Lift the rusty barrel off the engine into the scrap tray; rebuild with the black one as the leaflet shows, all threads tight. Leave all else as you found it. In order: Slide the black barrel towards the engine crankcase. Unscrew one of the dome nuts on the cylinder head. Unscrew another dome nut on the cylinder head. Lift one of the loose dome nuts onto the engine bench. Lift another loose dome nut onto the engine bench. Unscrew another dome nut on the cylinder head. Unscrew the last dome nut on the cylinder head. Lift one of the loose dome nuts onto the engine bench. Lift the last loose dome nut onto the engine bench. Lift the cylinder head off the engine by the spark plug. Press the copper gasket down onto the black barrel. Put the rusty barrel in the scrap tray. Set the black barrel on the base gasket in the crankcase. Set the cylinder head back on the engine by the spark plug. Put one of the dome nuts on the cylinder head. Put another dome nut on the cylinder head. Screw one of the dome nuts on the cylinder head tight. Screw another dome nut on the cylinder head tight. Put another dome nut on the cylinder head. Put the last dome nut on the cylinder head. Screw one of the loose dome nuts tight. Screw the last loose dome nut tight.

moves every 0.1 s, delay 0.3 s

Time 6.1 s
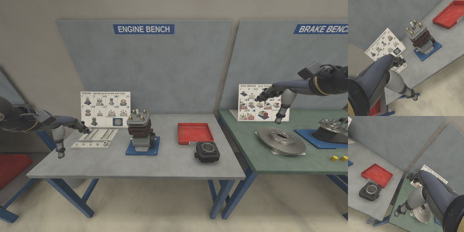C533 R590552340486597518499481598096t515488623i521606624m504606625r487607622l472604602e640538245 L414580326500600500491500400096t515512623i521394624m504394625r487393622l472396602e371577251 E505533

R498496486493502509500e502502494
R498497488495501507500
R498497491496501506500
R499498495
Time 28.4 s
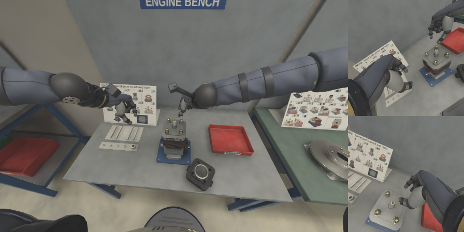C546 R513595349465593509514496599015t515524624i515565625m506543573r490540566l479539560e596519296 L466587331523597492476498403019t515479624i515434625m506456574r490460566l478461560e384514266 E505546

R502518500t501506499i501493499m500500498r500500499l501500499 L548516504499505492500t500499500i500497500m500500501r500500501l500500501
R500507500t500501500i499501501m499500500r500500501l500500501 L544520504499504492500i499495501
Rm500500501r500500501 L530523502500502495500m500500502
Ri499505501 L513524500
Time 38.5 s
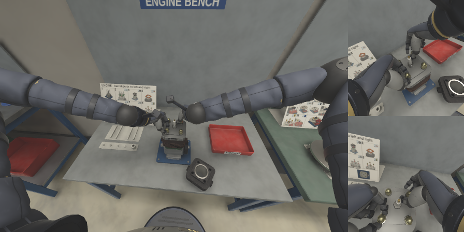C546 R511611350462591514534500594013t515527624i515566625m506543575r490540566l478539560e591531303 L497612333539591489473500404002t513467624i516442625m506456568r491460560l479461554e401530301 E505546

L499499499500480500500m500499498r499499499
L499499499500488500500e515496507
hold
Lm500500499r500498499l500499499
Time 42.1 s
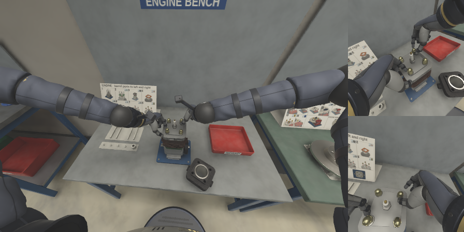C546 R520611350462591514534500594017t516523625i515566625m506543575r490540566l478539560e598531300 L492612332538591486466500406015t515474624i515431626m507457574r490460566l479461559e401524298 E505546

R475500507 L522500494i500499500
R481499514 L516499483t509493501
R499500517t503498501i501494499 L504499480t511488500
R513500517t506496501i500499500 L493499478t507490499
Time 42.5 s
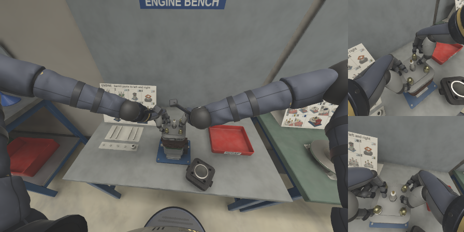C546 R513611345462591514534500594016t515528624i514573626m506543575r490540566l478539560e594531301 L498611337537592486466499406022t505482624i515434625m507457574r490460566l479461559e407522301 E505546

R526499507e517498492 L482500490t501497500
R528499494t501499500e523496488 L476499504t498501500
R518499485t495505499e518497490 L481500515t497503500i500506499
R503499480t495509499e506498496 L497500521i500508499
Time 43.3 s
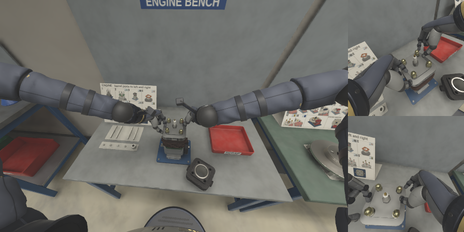C546 R519610346461591514534500594013t515527624i515567625m506543575r490540566l478539560e599530299 L493611337538591486466500406013t515473624i515434625m507457574r490460566l479461559e403522298 E505546

R496500517i501493499e492500503 L506500481t511489500
R511499518t506496501i500498500e503499498 L495499478t507490499
R524499509e518499492 L483500488t502497500
R529499496t501499500e524499488 L475499502t500501500
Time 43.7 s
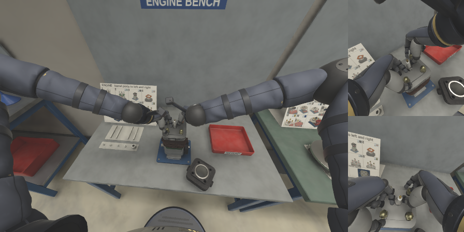C546 R511611348462592514534500594010t510530623i515568625m506543575r490540566l478539560e592532303 L500611334537592487467500405018t513477625i514431625m507457574r490460566l479461559e409523302 E505546

R520499486t496503500e519498490 L479500514t498502500
R506499480t494509499e508498495 L494500521i500508499e507491501
R490500483 L511500519500500500500t499501500i500502500e518494511
R479501492t499501500 L523500510e521499515
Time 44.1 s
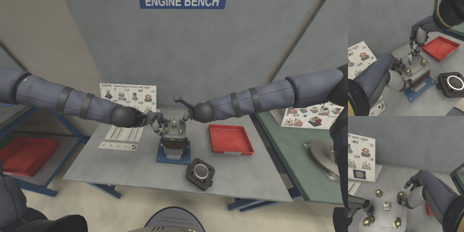C546 R519611350462591514534500594019t518521625i515567626m506543575r490540566l478539560e597531301 L492611332538591486466500406014t517472624i515430626m507457574r490460566l479461559e401524298 E505546

R476501502 L524500498e516503513
R477500511t501499500 L520500487
R491500517i502492499 L509499480t511490500
R508499520i500497499 L497499477t508489499
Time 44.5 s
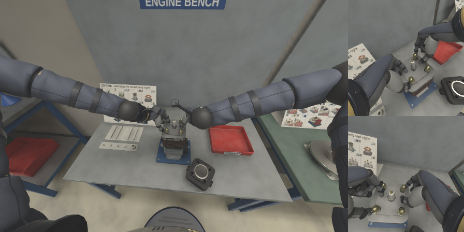C546 R514611345462591514534500594016t514527625i514573626m506543575r490540566l478539560e595530301 L497611338537592486466499406019t506480624i515434626m507457574r490460566l479461559e406522301 E505546

R523499511t506497501i500499500 L485500486t503496500
R529499498t501499500i500501500e524498488 L475499500t499500500
R521499487i500501500e519495489 L478500513t498502500
R508499481t494509499 L490500520i500507498
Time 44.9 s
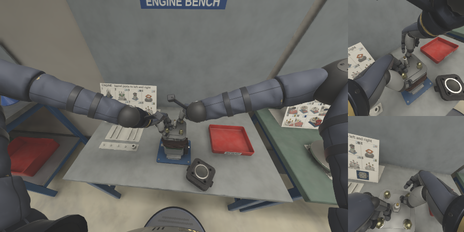C546 R513611352462591513534500594013t516527625i515566625m506543575r490540566l478539560e592532303 L498611330538591486466500406012t517472624i515433626m507457574r490460566l479461559e406524301 E505546

R492500482 L508500519i500503499
R481501489t499502500 L521500513i500501500
R477501500 L524500501i500499500
R476500511t500499500e477500510 L522499488
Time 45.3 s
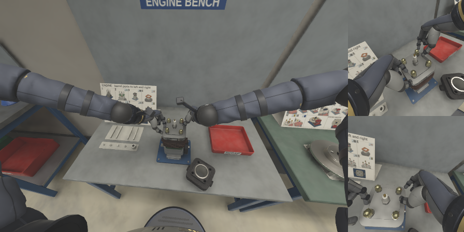C546 R520610346462591514534500594014t515526625i515567625m506543575r490540566l478539560e600531299 L492611336538591486466500406013t515473624i515434625m507457574r490460566l479461559e402522298 E505546

R487500517i501492499e485500506 L512500480t510491500
R505499521e500501500 L499499477t510489500i500499501
R521499513t506496501i500499500e514500494 L487500484t504495500
R530499500t501499500e523500489 L476499498t501500500
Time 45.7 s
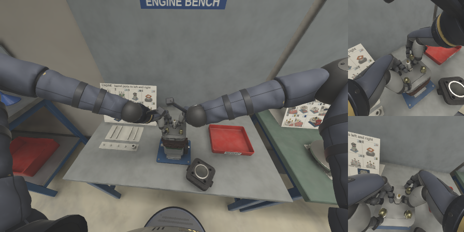C546 R511611348462592514534500594010t510531624i515568625m506543575r490540566l478539560e593531303 L500611335537592487467500406019t511479625i515433625m507457574r490460566l479461559e409522302 E505546

R523499488e521498489 L478499511t498502500
R511499482t494508498 L488500519i500507499
R495500482t498506499 L504500520i500504499
R483501487t500502500 L518501515i500501499
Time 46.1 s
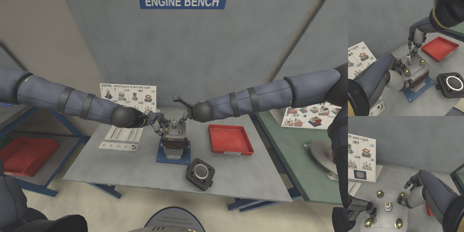C546 R518611351461591513534501594021t519519626i515567625m506543575r490540566l478539560e596531301 L493611331538591487466500406014t517472624i515428626m507457574r490460566l479461559e401524298 E505546

R477500498 L524501503
R475499509t500499500e476499510 L524499490i500499500
R484500517i501493499 L515499480t509492500
R502500521 L501499477t510488500
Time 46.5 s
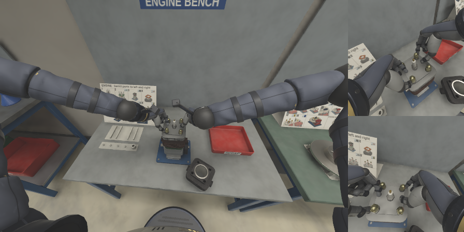C546 R516611345462591514534500594014t515527624i514571626m506543575r490540566l478539560e597531300 L496611338538592486466500406018t510478624i515434625m507457574r490460566l479461559e405522300 E505546

R518499514t506496501i500499500 L490499481t505493499
R530499502t502499500e523498489 L477499496t501499500
R523499491t499501500e518497490 L479500508t499502500
R510499485e510498494 L488500515t498502500i500507499
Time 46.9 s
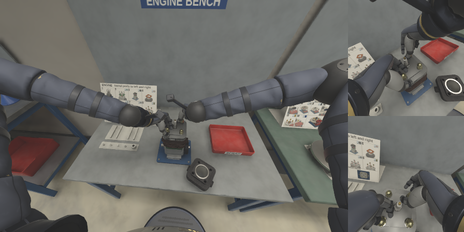C546 R513610352462591513534500594013t514527624i515566625m506543575r490540566l478539560e592531303 L499611330538591486466500406012t516472624i515433625m507457574r490460566l479461559e407524301 E505546

R501499488t496508499 L497500514i500506499
Rt499502500 Li500502500
Li499500500
R500500499 L500499500i500499500
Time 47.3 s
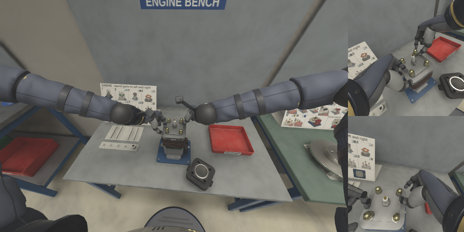C546 R519610348462591514534500594014t515526624i515567625m506543575r490540566l478539560e599531300 L492611335538591486466500406013t516473624i515433625m507457574r490460566l479461559e401523298 E505546

L500499500
R494500495 L506500504
R486500490 L514500511
R480500496 L520500505
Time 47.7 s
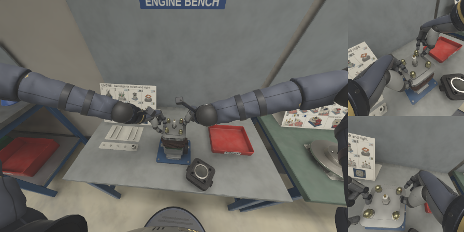C546 R519610347461591514534500594013t515527624i515567625m506543575r490540566l478539560e599531299 L492611335538591486466500406013t515473624i515434625m507457574r490460566l479461559e402522298 E505546

R476500507e475501511 L524500493
R483501515i501493499e481501508 L516500482t508494500
R500500521e497500501 L501499477t510489500
R518500515t506496501i500499500 L491499481t505492499
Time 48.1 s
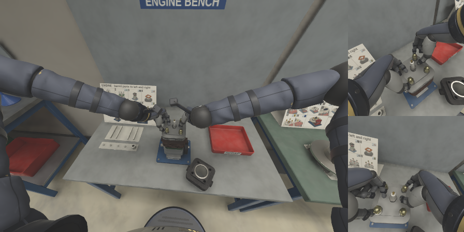C546 R512610346462591514534500594013t512529624i514571626m506543575r490540566l478539560e593531303 L499611336537592486466499406021t507482624i515434625m507457574r490460566l479461559e408523302 E505546

R530499503 L478500495t501498500
R523499491 L478500508t499501500
R511499485t495507499 L484500517t498502500i500506499
R502500488t496508499 L500500520i500505499
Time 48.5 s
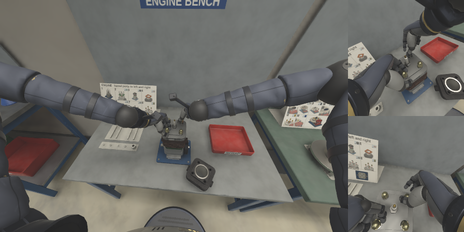C546 R515610352461591513533501594016t518524625i515566625m506543575r490540566l478539560e593531302 L497610330538591486466500406013t517471624i515430626m507457574r490460566l479461559e404524300 E505546

R500501495t499503500 L516500517t499501500i500501500e521494513
L525500505e521498515
Rt500499500 L526500491
Rt500499500 L517500481t508494500
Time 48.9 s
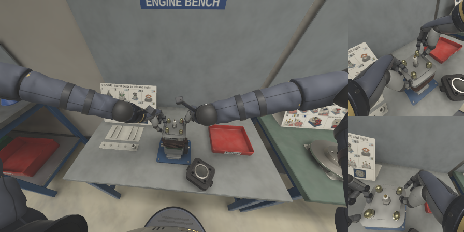C546 R519610347462591514534500594013t515527624i515567626m506543575r490540566l478539560e600532299 L493611337538591486466500406013t515473624i515433625m507457574r490460566l479461559e403522298 E505546

L503499477t511490500
L491499481t506492499
R502499499 L476500495t501499500
L476500508t499501500
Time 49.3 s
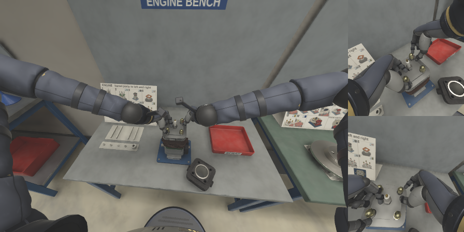C546 R519610347462591514534500594013t515527625i515567626m506543575r490540566l478539560e601532299 L500611333538591486467500406016t514475624i515432625m507457574r490460566l479461559e409523302 E505546

L483500518
L500500520i500504499
L517500516i500501500
L526500505
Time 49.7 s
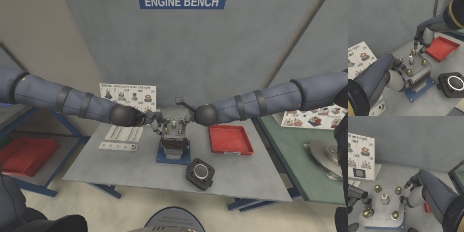C546 R519610347461591514534500594013t515527625i515567626m506543575r490540566l478539560e600532299 L492611333538591486466500406013t516472624i515432625m507457574r490460566l479461559e401523297 E505546

L526499492
L516499480
L503500477t511490500
R503500500 L491500482t505495500
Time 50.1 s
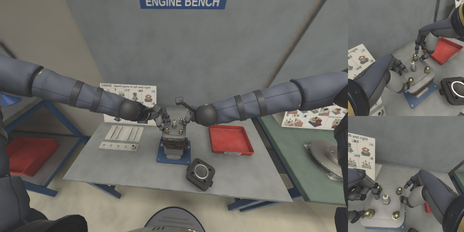C546 R519610347462591514534500594013t515527625i515567626m506543575r490540566l478539560e600532299 L498611337537592486466499406019t504479624i515433625m507457574r490460566l479461559e407522301 E505546

L476499495t501499500
L476499508
R497500500 L484501517i500505499
R498500500 L500500519t499501500
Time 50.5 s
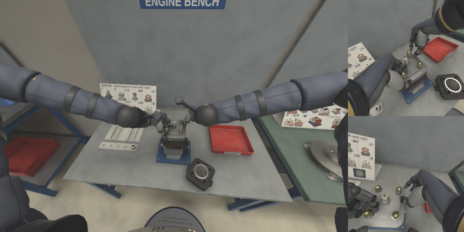C546 R519610347461591514534500594013t515527625i515567626m506543575r490540566l478539560e599532299 L496611330538592486466500406013t516472624i515432626m507457574r490460566l479461559e403524300 E505546

L517499516
L526499505
L526500492
L517500481t508495500
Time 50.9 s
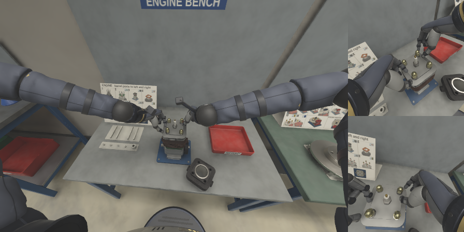C546 R519610347462591514534500594013t515527625i515567626m506543575r490540566l478539560e600532299 L494610337538591486466500406013t515473624i515433625m507457574r490460566l479461559e403522298 E505546

L503500478t511490500
R503500500 L488500483t503496500i500498501
L475500495t500499500e480497483
L476499508t499501500
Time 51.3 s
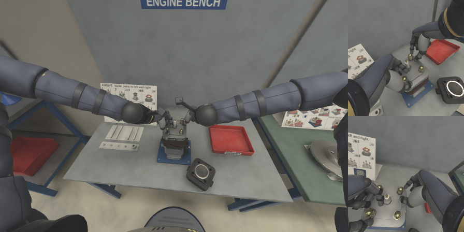C546 R519610347462591514534500594013t515527625i515567626m506543575r490540566l478539560e600532299 L501610333538591486466500406014t514475624i515434625m507457574r490460566l479461559e408523302 E505546

R497500500 L484500517t499501500i500505499
R499500500 L501500520i500503499
L517500517
L525500505
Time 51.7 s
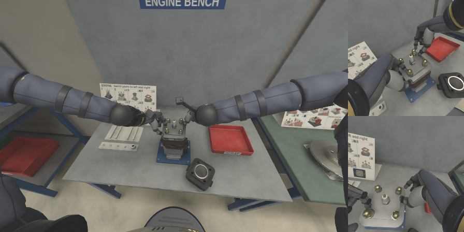C546 R519610347462591514534500594013t515527625i515567626m506543575r490540566l478539560e600532299 L492610333538591486467500406013t516473624i515432626m507457574r490460566l479461559e401523297 E505546

L526499491
L517499480t508496500
L504500476t511491500
R503500500 L488501483t504495500
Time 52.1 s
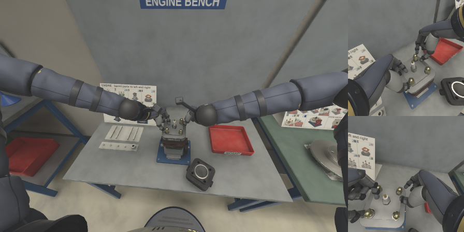C546 R519610347462591514534500594013t515527625i515567626m506543575r490540566l478539560e600532299 L498610338537592486467500406018t504478624i515433625m507457574r490460566l479461559e407521301 E505546

L475500496t501499500
L475499509
L484500517
L501500519
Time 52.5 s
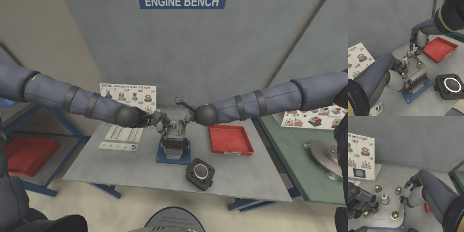C546 R519610347461591514534500594013t515527625i515567626m506543575r490540566l478539560e599532299 L496610330538592486466500406013t515472624i515432626m507457574r490460566l479461559e403524300 E505546

R501500500 L518500516
Re497496500 L526500505
L526499492
L516499481
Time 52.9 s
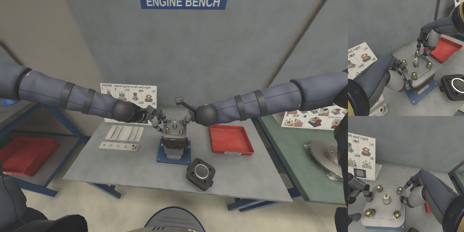C546 R519610347462591514534500594013t515527625i515567626m506543575r490540566l478539560e600532299 L494610337538591486466500406013t515473624i515433625m507457574r490460566l479461559e403522298 E505546

R502500499 L503499478t511490500
L490500482t504495499
L476500495t501499500
L477500507t499501500
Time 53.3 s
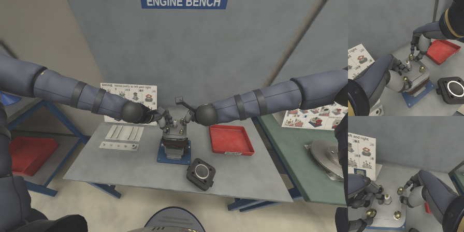C546 R519610347462591514534500594013t515527625i515567626m506543575r490540566l478539560e600531299 L501610333538591486466500406015t514475625i515433625m507457574r490460566l479461559e409522302 E505546

L487500516
R499500500 L497499514
L502500506
L503500501
